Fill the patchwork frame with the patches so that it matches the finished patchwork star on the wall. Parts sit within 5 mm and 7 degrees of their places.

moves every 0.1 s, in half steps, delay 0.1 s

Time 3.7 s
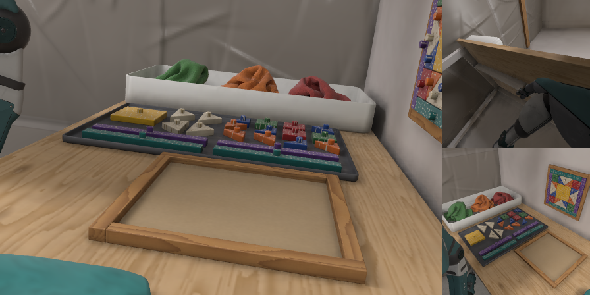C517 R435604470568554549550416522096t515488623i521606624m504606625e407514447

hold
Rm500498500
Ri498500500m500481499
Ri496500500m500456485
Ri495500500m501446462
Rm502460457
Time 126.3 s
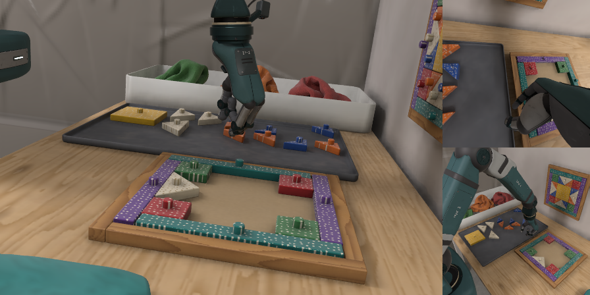C517 R509542435477582552544557430010t515529624i515565625m506544574e440423426

R501506630487570542500
R493504633477566538500
R487504634466564534500
R481506631459560530500
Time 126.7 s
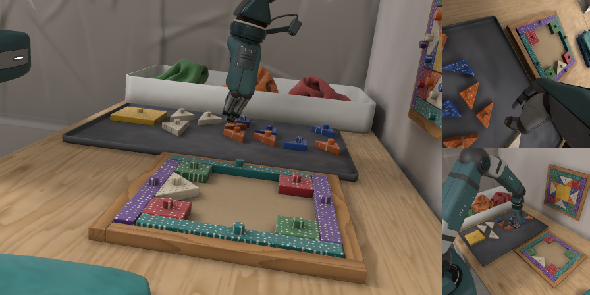C517 R510542462481581556488555417010t515529624i515565625m506544574e449432441

R477508630452556527500
R471510628444550520500
R471514619444544514500
R475520585456530507500
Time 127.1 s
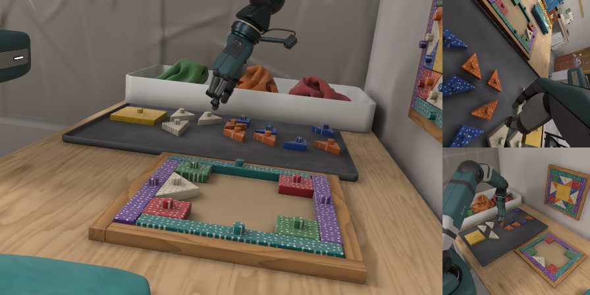C517 R504544490484593533446520418010t515529624i515565625m506544574e454449461

R481524548472518501500
R492516515487508502500
hold
R504502496500500500500
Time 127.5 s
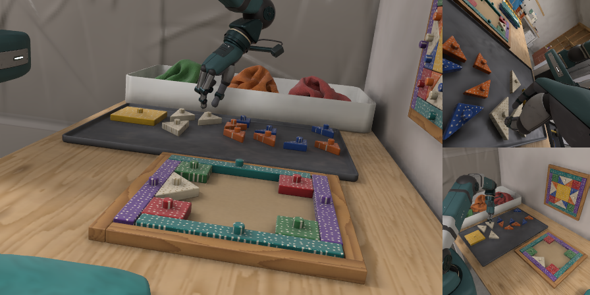C517 R499548502485598512434499425010t515529624i515565625m506544574e455464473

R503500497
hold
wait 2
R501500499
hold
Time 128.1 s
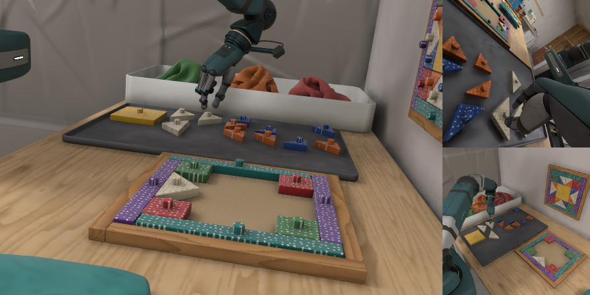C517 R500548502485598512434499425010t515529624i515565625m506544574e455464473

R501500499500500500500
hold
hold
R499510501
R499522501
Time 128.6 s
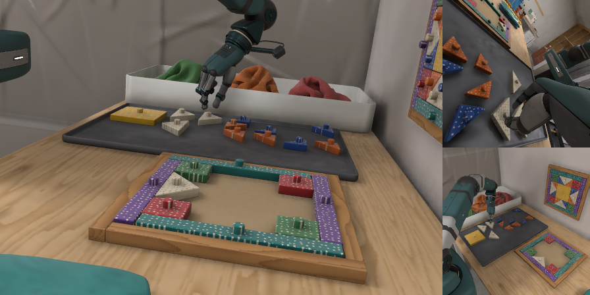C517 R500548501485598513434499425010t515529624i515565625m506544574e455465472

R499524501
R499518499
R499510499
hold
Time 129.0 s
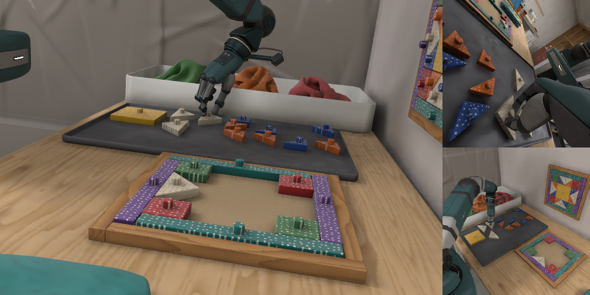C517 R500552502485598512434499425010t515529624i515565625m506544574e455467473

hold
Rt500504500i500497500
hold
Ri500496500
Rt501504500i501496500
R500502500t501504500i501496500
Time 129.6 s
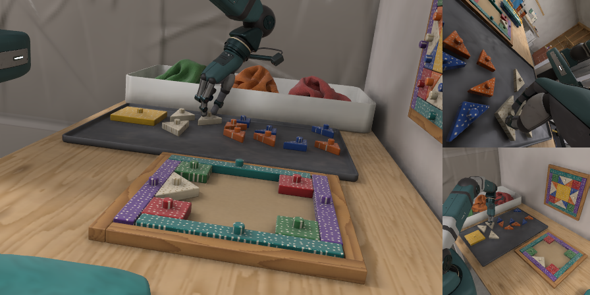C517 R500552502485598512434499425006t514532624i515563625m506544574e455467473

Rt501504500i501495500
R500496500t500499500i500495500
R500490500i500494500
R500478500t500502500i500498500
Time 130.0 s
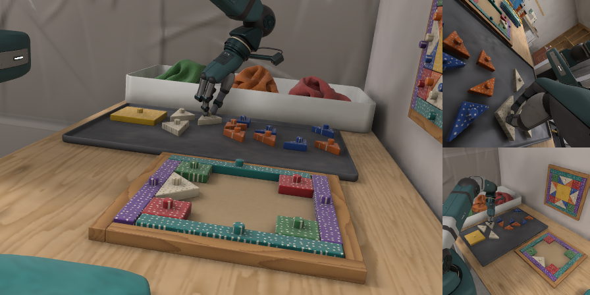C517 R500552502485598512434499425003t515533624i516559626m506544574e455467473

R499462499t501507499i501497499m500500499
R499464499m500500497
R500478500t501507498i501495498
Rt500505499m500500497
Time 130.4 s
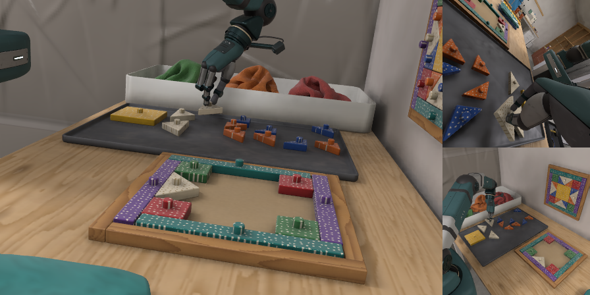C517 R499546502485598512434499425001t515535625i516559626m506544572e454463472

Rm500500497
hold
R501488496503500500500
R505468488506498500500
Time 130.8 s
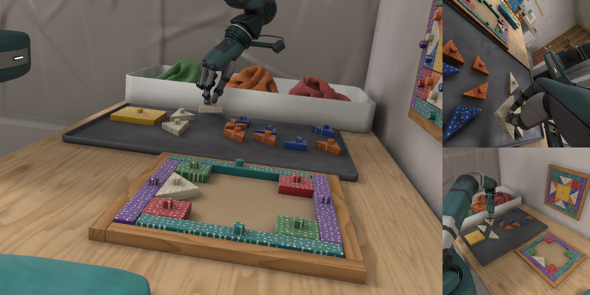C517 R500545502485598512434499425001t515534625i516558626m506544569e454463472

R516458461518494495500
R538468419536484490500
R552480383547476483500
R554486368547472478500
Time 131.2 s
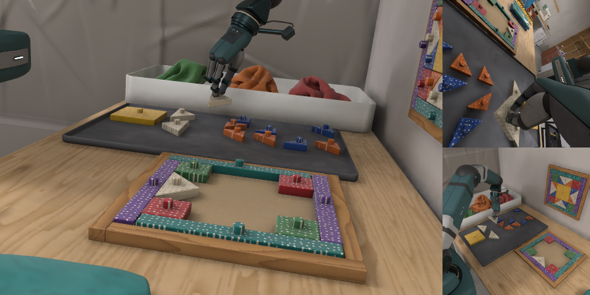C517 R505539491488595529440516422001t515534625i516558625m506544569e453451465

R544486370541468472500
R533484374534466468500
R526486373528464466500
R523490370521462462500
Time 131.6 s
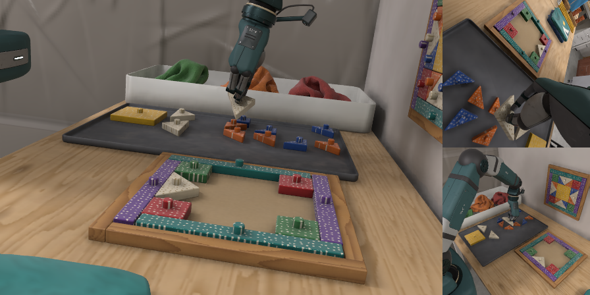C517 R515535464496585553465548420001t515534625i516558625m506544569e450434444

R519494369515462460500
R511496368506460457500
R504498367499458456500
R498500364491458457500
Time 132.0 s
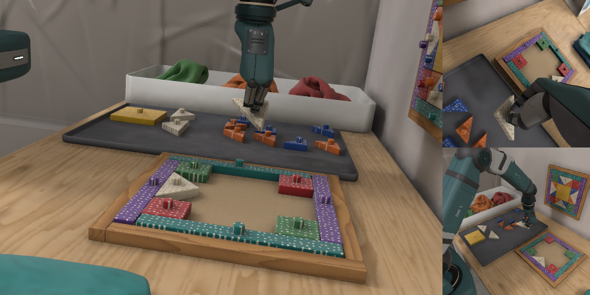C517 R519534437503580560504560420001t515534625i516558625m506544569e442424429

R490502365482460460500
R483504369475460462500
R478506372468460463500
R471508371461460465500
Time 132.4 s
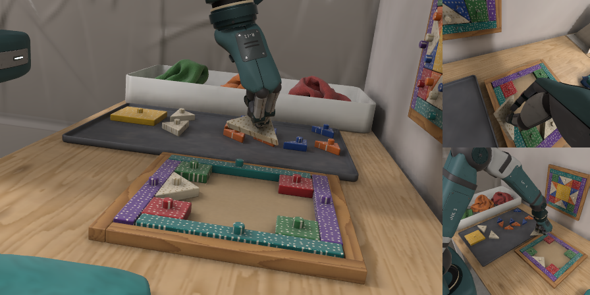C517 R517535410509585551543543421001t515534625i516558625m506544569e434419419

R465510372455462470500
R459512375450466474500t501506498i500496499
R467524403458474481500
R479548446474486490500
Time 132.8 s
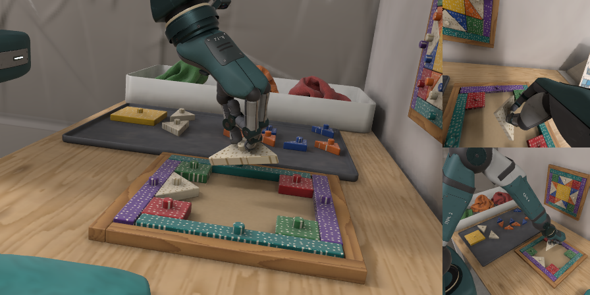C517 R511537384518595526568507428001t515535625i516558626m506544569e429417411

R492560479488494495500
R501552496
R504536504500498500500
R508524510500498500500
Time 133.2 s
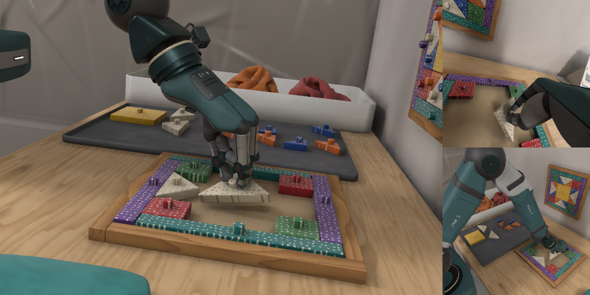C517 R510548380520596519572499430001t515535624i516559626m506544569e434422406

R510520509500496500500
R510516507
R507514495500500500500
R502508480500504500500
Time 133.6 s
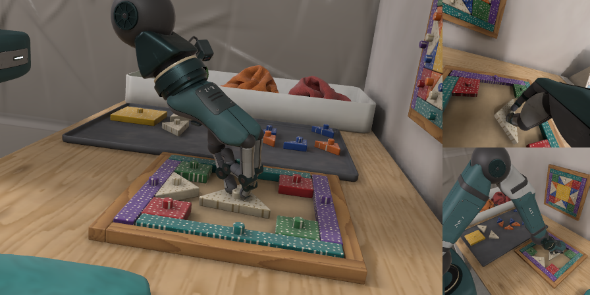C517 R511551382519596520573499432001t516535624i516558626m506544569e438425405

R500506473500506500500
Rt497507498
hold
Rt495507498
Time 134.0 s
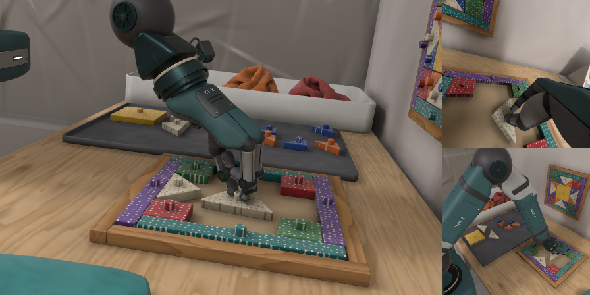C517 R512551379520596519572499430002t519533625i516556625m506544569e438425404

hold
R501508499
R503512506500498500500
R502512507
hold
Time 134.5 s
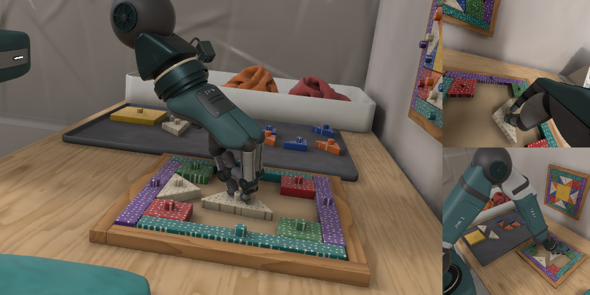C517 R512551380520596520572499430001t518533625i516556625m506544569e439426404

hold
hold
hold
R500496500499498501500
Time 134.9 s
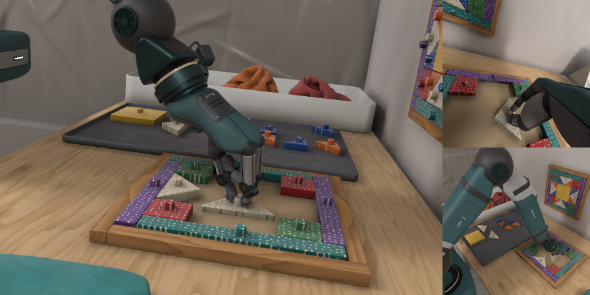C517 R512552380520596520572499431001t514535624i516557626m506544569e439426404

R500492500497496503500
R498492493495492506500
R498496482490490508500
R497500465493496505500
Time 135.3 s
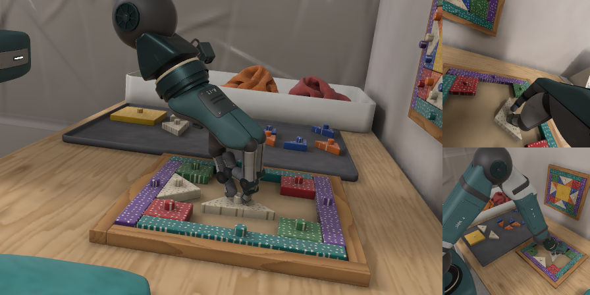C517 R512551379517597518574500433000t514535624i516557625m506544569e438425404

R493502454497504503500
R490502448499510501500
R488504451500510500500
R489506458500510500500
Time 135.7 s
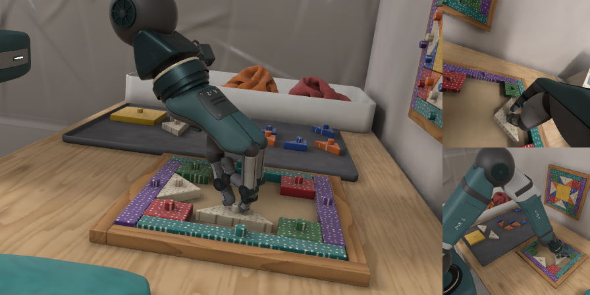C517 R511551372515598515574499433000t514536624i516557625m506544569e438426401

R491506468
R496504480500504500500
R497504492
hold
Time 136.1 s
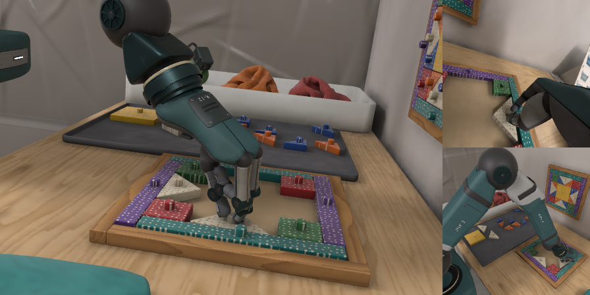C517 R509552365516598514570499429000t515536624i516556625m506544569e437427398

hold
hold
R500504497496494504500
R501504496493490507500
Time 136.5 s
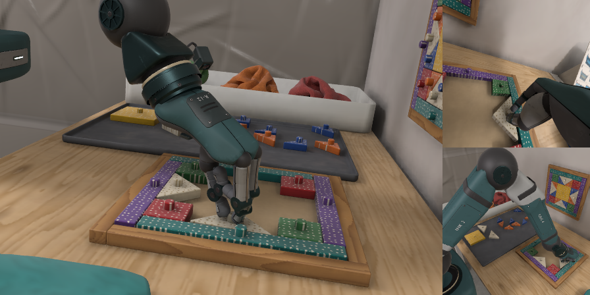C517 R509552364516598514570499429000t515536624i516556625m506544569e437427398

R501504496495492506500
hold
Rt501504500
hold
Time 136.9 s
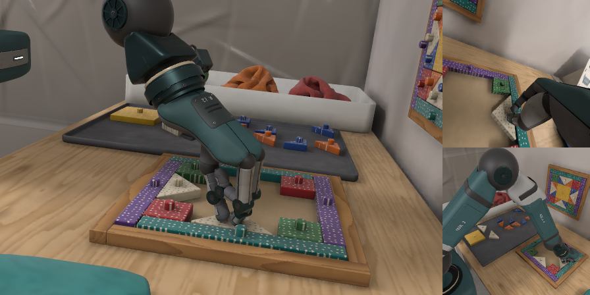C517 R509552364512599512574500432000t514537623i516555625m506544569e437427398

Rt501501500i500501500
Rt500498500m500500501
Rt500496500i500503500
Rt499493500i499506500
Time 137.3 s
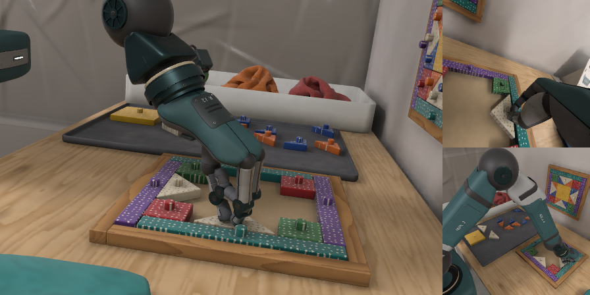C517 R509552364512599512574500432000t515539623i516555625m506544569e437427398

Rt500494500i499506500
hold
hold
hold
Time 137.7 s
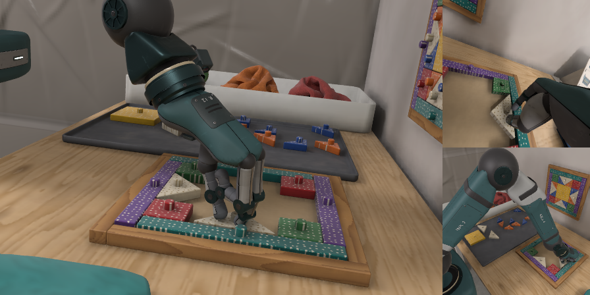C517 R509552364512599512574500432004t514533623i516561625m506544570e437427398

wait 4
R499500501
hold
hold
hold
R501484499500498500500t500497501i500503501m500500502
R504472501497496500500t500496501m500499503
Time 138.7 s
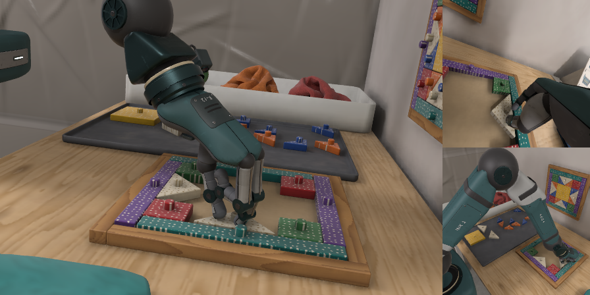C517 R509552364512599512574500432005t514532623i516561625m506544570e437427398

R509472508489482506500i500503501m500499503
R512486514482468511500t501498500m500500502
R513494512481466512500m500500502
R510496509486474509500
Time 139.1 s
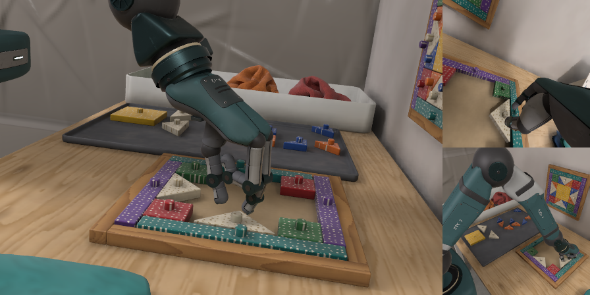C517 R510548365507600506581498442010t515529624i516564626m506543573e436425400

R505498507493486505500m500500501
hold
hold
hold
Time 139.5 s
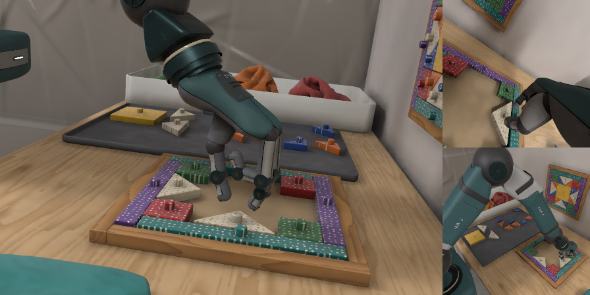C517 R511547366502600500588498452010t515528624i516565626m506543574e436425401

R500512500
R501524499
R501526499
R500520500500500500500
hold
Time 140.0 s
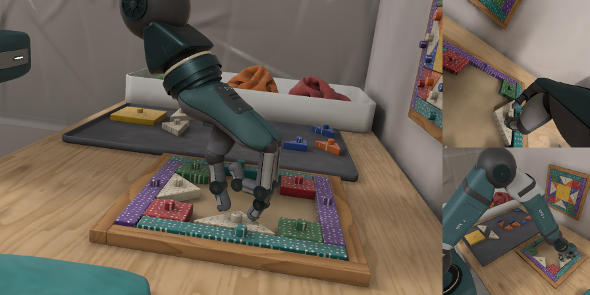C517 R511551366502600500588498452010t515528624i516565626m506543574e438427400

R500504500
Rt500504500i500494499
hold
Ri500494500
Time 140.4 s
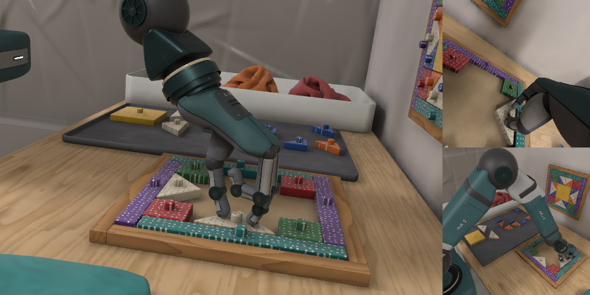C517 R511552366502600500588498452009t515528624i516564626m506543574e439427400

Rt500504500i500496500
Rt500504500i500496500
Rt500505500i500499500
Rt500501500i500499500
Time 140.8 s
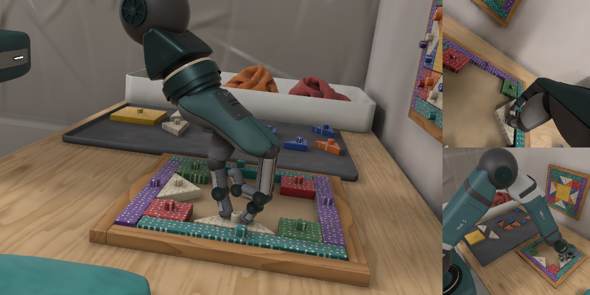C517 R511552366502600500588498452003t515532625i516558626m506543574e439427400

R499502499t500504499i501495499m500500499
R496502496499498501500i501495498m500500497
R493502496496494502500t500505498i501494498
R493502496t500505499m500500497
R497502497499498501500m500500497
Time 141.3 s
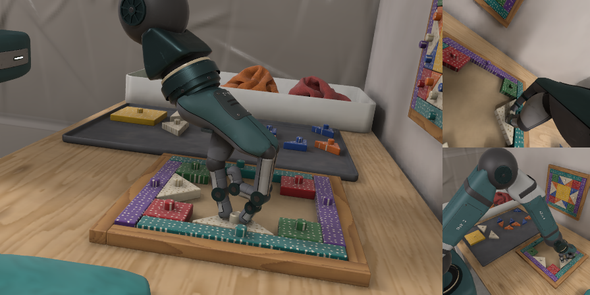C517 R511552365501600499588498453002t516533624i516557626m506543572e438427400

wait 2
Rt500503499i501496499
Rt500501500i500499500
Rt500499500i500501500
Rt500497500i500503500m500500501
Rt500495500i499504500
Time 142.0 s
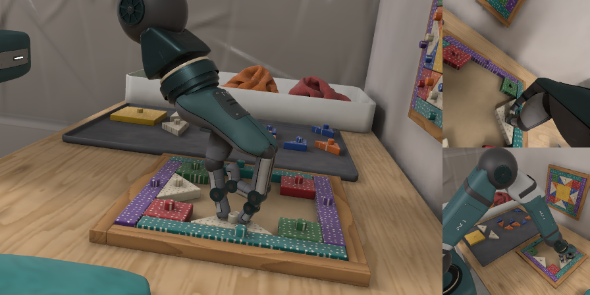C517 R510552365501600498589498454003t516533625i516558626m506543569e438427400

hold
Ri499503500
Rt500497500
Rt500497500
hold
Rt499497501i500501500
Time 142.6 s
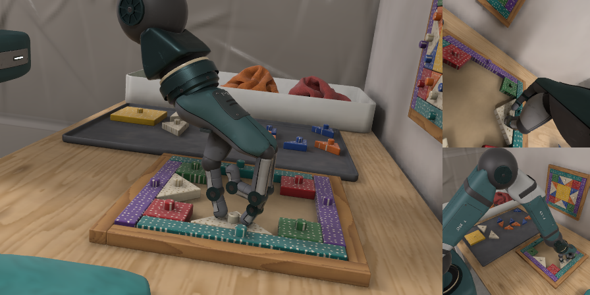C517 R510552365501600498589498454008t516529624i515562626m507543570e438427400

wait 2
R500478503t499496500i500503500m500500502
R505458515500496500500
R519454557497484500500t499500500m500500502
R532470602496470502500t500503500m500500502
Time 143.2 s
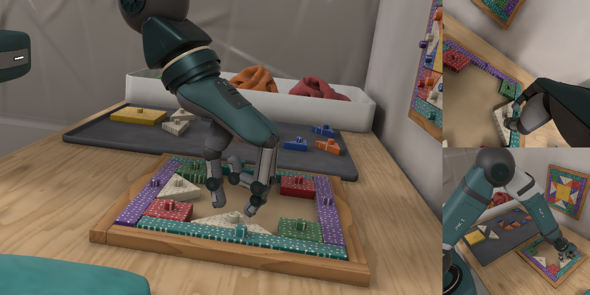C517 R511548366501600498589498455013t515525625i516564625m507543572e436425401

R538484625493464502500
R535490634493462502500
R532490641494460500500
R529488647494460500500
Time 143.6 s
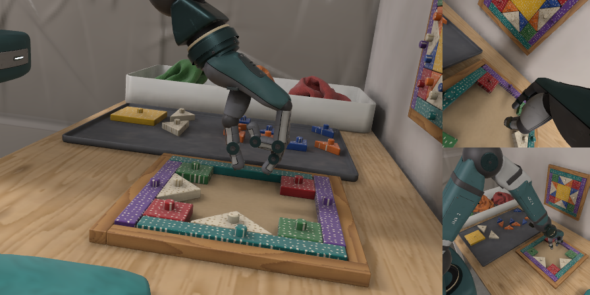C517 R517543389500600494597498477011t515528625i516565626m507543574e436421411

R521490650494460500500
R509492651494460500500
R494494650494460500500
R482496651493460499500
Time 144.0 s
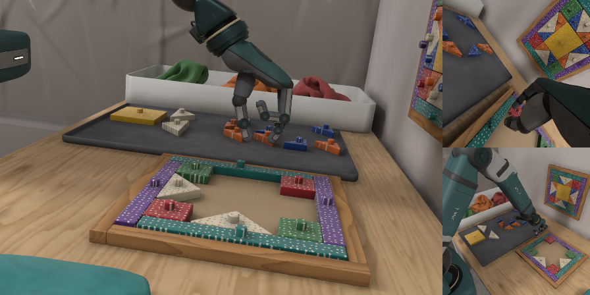C517 R520541417502599489600498505011t515528625i516565626m507543574e436420423

R480498651494460497500
R478500650494460497500
R468504649494458497500
R454506647494458497500
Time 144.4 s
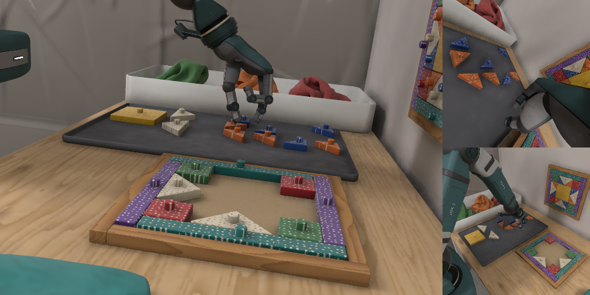C517 R516541446507599485594498534011t515528625i516565626m507543574e434419433

R442508645494458497500
R435510641494458497500
R429510635494458497500
R422510632496458496500
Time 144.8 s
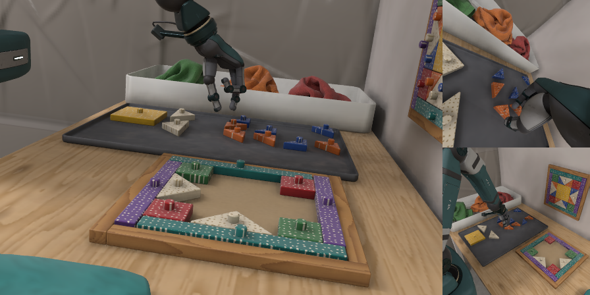C517 R506542474514598483580499560011t515528625i516565626m507543574e431418444

R415512628496458496500
R414516619497460497500
R431522589497470497500
R452524556499480499500
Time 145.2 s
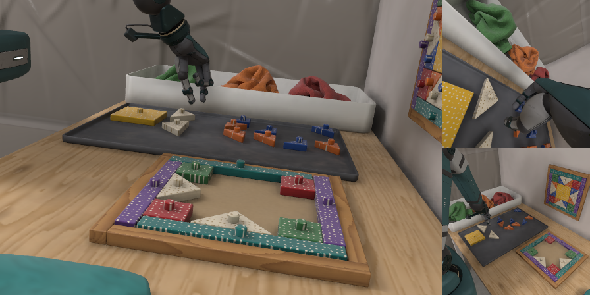C517 R490545498521596485559500581011t515528625i516565626m507543574e426419454

R475518528
hold
hold
hold
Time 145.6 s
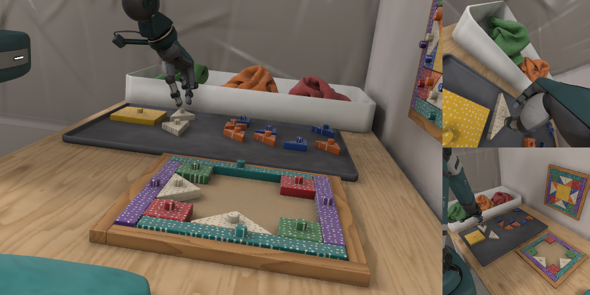C517 R484548505523596486552500586011t515528625i516565626m507543574e426420458

hold
hold
R497512500
R497524500
R499526499
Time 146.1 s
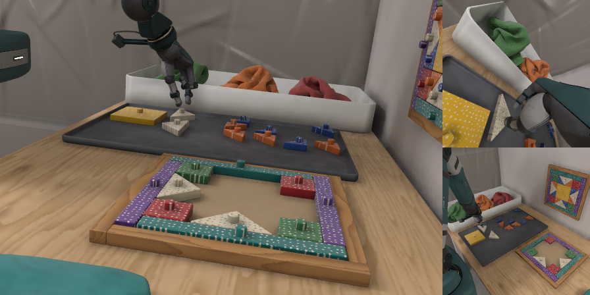C517 R484548505523596486552500586011t515528625i516565626m507543574e426421458

R501518499
hold
R499504499
Rt500506500i500495500
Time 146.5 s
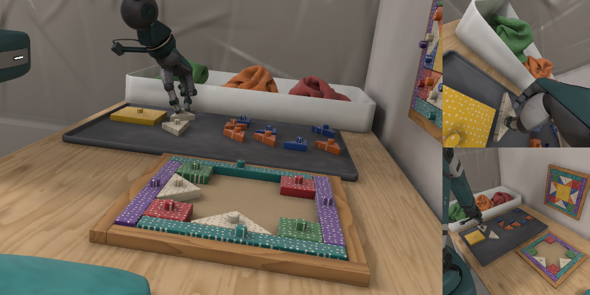C517 R484552505523596486552500586011t515528625i516565625m507543574e428423460

hold
Rt500506500i500494500
Ri501493500
Rt501501500i501493500
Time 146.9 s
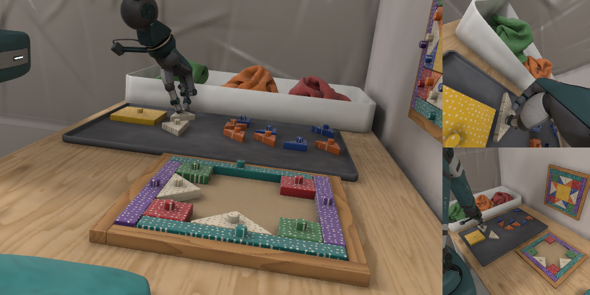C517 R484552505523596486552500586006t514532625i515562626m507543574e428423460

R499504499t501501499i501492499
R499500499t501504499i501492499
R497494497t501508498i501494498m500500499
R499486499m500500497
